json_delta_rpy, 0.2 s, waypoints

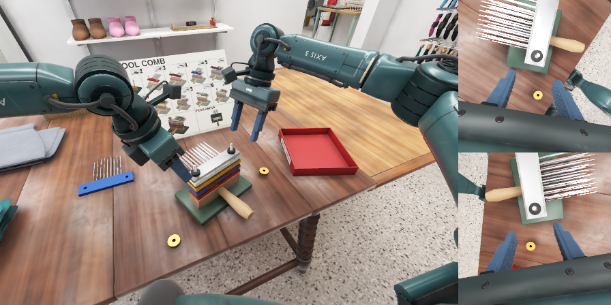R 522 -183 181, -15 27 -95, 87 50 0, 57. L 434 -3 184, 15 -30 -94, -89 -45 0, 57. Base. Camera 111 -24 489, 73 -21 -65, -28 -96 0

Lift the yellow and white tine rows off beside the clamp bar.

{"right": {"position": {"x": -0.4, "y": 9.0, "z": -0.1}, "rotation": {"roll": 1.8, "pitch": 1.1, "yaw": -3.0}}, "left": {"position": {"x": 7.2, "y": -7.3, "z": -1.0}, "rotation": {"roll": -0.3, "pitch": -0.3, "yaw": 0.1}}, "base": {"forward": -0.1, "left": 0.1, "turn_left": 0.0}}
